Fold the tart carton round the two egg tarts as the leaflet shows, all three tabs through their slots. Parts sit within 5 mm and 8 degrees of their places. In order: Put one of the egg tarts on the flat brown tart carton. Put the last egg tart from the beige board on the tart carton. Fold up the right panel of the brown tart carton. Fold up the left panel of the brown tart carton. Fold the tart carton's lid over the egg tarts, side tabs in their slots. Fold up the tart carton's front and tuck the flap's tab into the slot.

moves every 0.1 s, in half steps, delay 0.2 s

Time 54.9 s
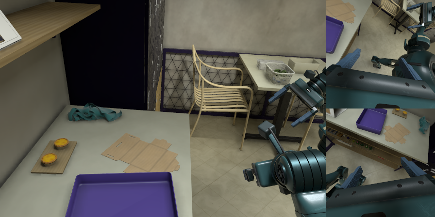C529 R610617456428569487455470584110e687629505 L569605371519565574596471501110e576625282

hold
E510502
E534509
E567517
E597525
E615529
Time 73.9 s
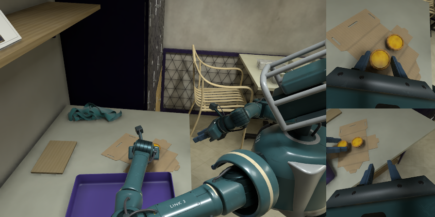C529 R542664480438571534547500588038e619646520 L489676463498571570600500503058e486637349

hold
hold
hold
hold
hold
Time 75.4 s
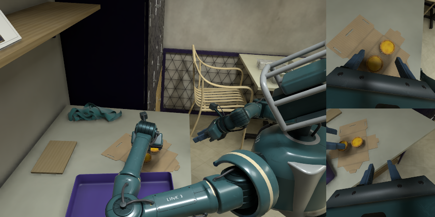C529 R542664480438571534548500588038e619647520 L493667468502580559600503493092e482636358

L536512563458528510500
L536512563461526511500
L536510563461526511500
L536508563459526511500
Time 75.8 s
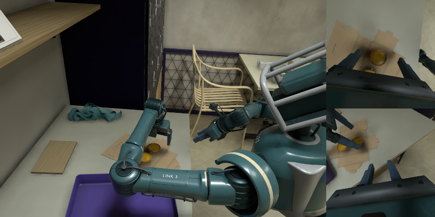C529 R542664480438571534548500588038e619647520 L500669482504595530596505471104e479636390

L533508557462524510500
L520504535479516506500
hold
L499500498501500502500
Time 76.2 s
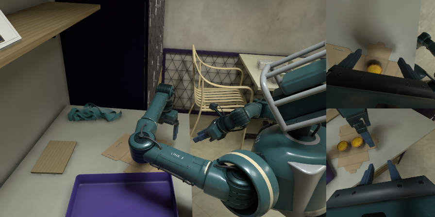C529 R542664480438571534548500588038e619647520 L508671495500600501588500453104e489631420

hold
L500506500
L496524502
L496544502
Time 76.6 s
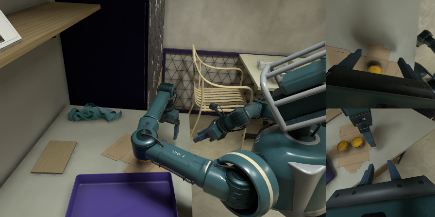C529 R542664480438571534547500588038e619647520 L508671495499600501588501452104e491630423

L496548502
L496542502
L498528501503500501500
L500518500
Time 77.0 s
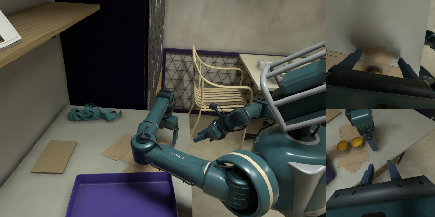C529 R542664480438571534547500588038e619647520 L507680495499600501588501452104e490634422

L500508500
hold
hold
L500506500501500502473
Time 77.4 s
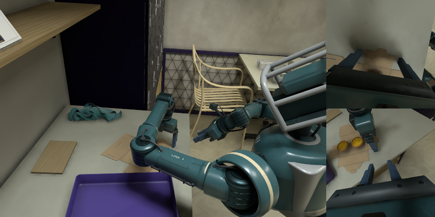C529 R542664480438570534547500588038e619647520 L507682495499600502588501452104e490636421

hold
hold
hold
hold
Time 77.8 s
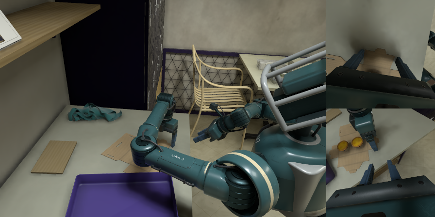C529 R542664480438570534547500588038e619647520 L508682495500600501587501452086e490636421

hold
L495504503503500501492
L495500503512500496500
L496496500524500490500
L497492499529500486500
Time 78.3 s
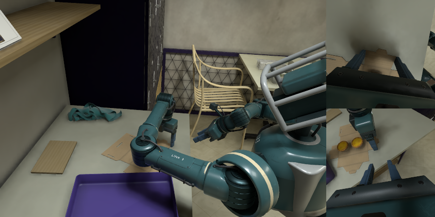C529 R542664480438570534547500588038e619647520 L508682495500600502588501452083e490636421

L499490498529500486500
L499490498528500484500
L499490498528502484500
L496492497529502486500
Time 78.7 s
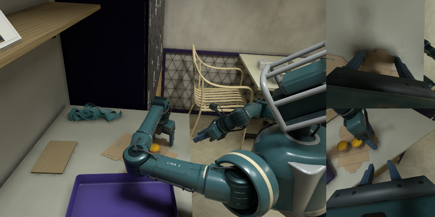C529 R542664480438571534547500588038e619647520 L507681495509597521588502452083e485639411

L496492497529500486500
L498492496528500484500
L498492496528500484500
L497492495526500485500
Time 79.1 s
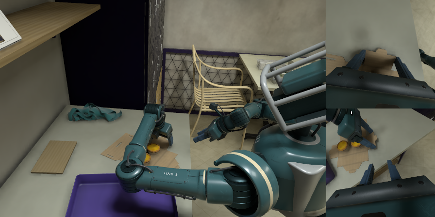C529 R542664480438570534547500588038e619647520 L507678494520589541588502452083e482644399

L496494493526502485500
L496494493529502486500
L495494494529500486500
L497496495526500485500
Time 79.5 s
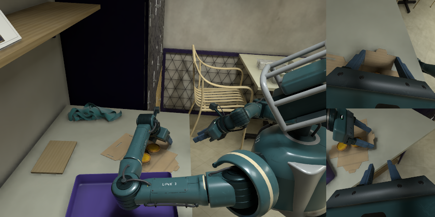C529 R542664480438571534547500588038e619647520 L506676493531575558588502452083e481648387

L497496495525500488517
L497498495516500492500
hold
hold
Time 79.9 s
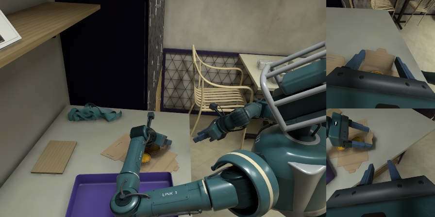C529 R542664480438571534547500588038e619647520 L506675492538558572588502452089e482653377

L496498497498500501460
L481476471487500506460
L465456444475500512460
L461462421470500517460
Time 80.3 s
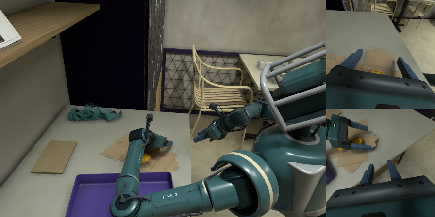C529 R542664480438571534547500588038e619647520 L505675491539556573588502452095e482653376

L461482408470500517460
L458490402470500515460
L460496401470500515460
L464508400470500515460
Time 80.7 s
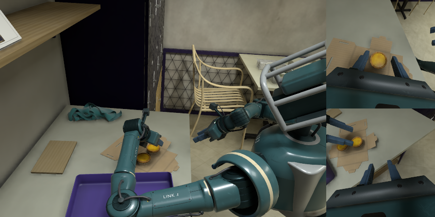C529 R542664480438570534547500588038e619647520 L497668475531573561588502452059e481644368

R494502501 L466522401470500515460
R459512511 L471540405470500515500
R421526521 L475550414473500513500
R404530523501500502500 L485534447484502508500
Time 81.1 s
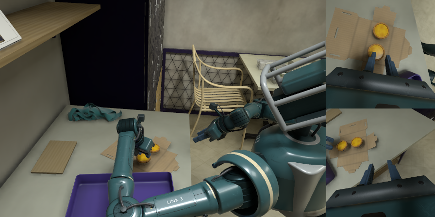C529 R542664480438570534547500588038e619647520 L488669454521588543588502452023e483638357

R410528522
R444518514501502502500 L502502499498500501500
R482506504
hold
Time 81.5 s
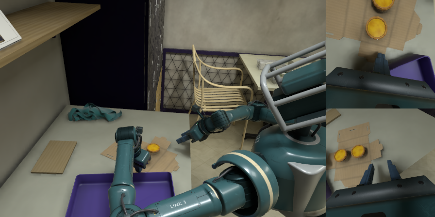C529 R523670485438570534548500588038e612649516 L485676442515594532588502452000e485636350

hold
R486512507500498500500 L501516506499502498500
R470526512 L501530511500504496500
R465532515497498499500 L500528509
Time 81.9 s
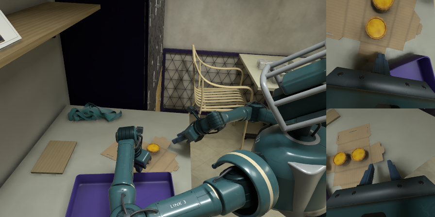C529 R521671485438570535549500587038e610649515 L485676442515594531588502452000e485636351

R468530512 L499518503
R474520502
R479510495
R487496491
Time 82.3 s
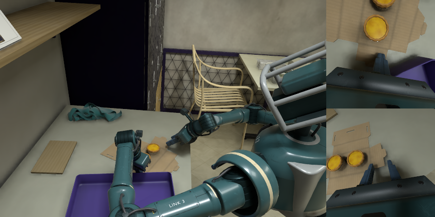C529 R514677488437571533547501588038e609651513 L485681443518593531587500450000e485638352

R493486490
R493482486
R491484482497498499471
R491494482
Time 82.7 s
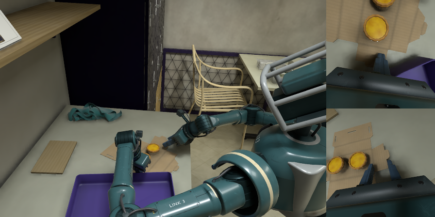C529 R511677487437570534548500588039e606651511 L485681443517593531587500450000e485638352

R493506486
R494512487500500500500
R495512489
R496512491500500500497
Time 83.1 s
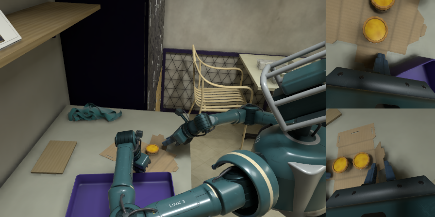C529 R509675484438571533547501588018e603650510 L485681443517593531587500451000e485638352

R496512493
R499512498
hold
R499504503499500498503
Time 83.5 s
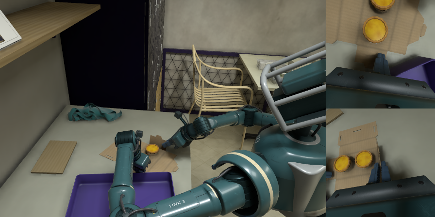C529 R508677482437570533547501588007e602651508 L485681443517593531587500451000e485638352

R500502504499500498495
R501500502500500500490
hold
hold
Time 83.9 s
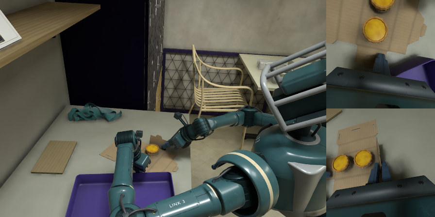C529 R508678482437571532547501588006e602651508 L485681443517593531587500450000e485638352

L499500498
L495486498496500502500
R502500504 L487472502493500504500e493492517
R506500513504500503500 L482476513491500504500
